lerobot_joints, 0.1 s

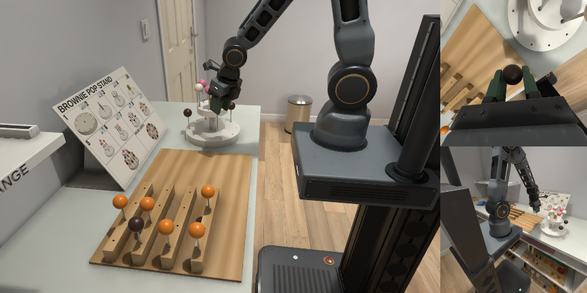R joints 10 8 134 -17 21 37, 421 -85 189, 27 -16 -95, -52 -85 -1, 32. Torso joints 593. Base. Camera 295 760 539, 13 -85 -50, -99 -14 -1
{"j1.pos": 10.1, "j2.pos": 8.1, "j3.pos": 134.1, "j4.pos": -17.1, "j5.pos": 21.5, "j6.pos": 36.7, "grip.pos": 34, "t1.pos": 592.7, "forward.pos": 0.0, "left.pos": 0.0, "turn_left.pos": 0.0}

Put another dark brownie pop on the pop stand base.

{"j1.pos": 19.9, "j2.pos": 9.0, "j3.pos": 135.7, "j4.pos": -1.6, "j5.pos": 16.6, "j6.pos": 3.6, "grip.pos": 30, "t1.pos": 592.7, "forward.pos": 0.0, "left.pos": 0.0, "turn_left.pos": 0.0}
